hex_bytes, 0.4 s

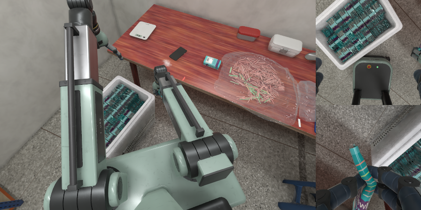R 9 820 537, -2 99 10, -98 1 -22, 0, tips 0 -11 144, 12 3 145, -12 3 146. L -249 488 500, 0 100 0, 96 0 29, 126, tips 0 75 145, 12 -74 147, -12 -74 147. Camera 1557, 0 88 47, 100 0 0

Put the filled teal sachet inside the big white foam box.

805C1BA187A37AB55DFEF800800800800800800800800800800800800800800800000800800800800800800800800800
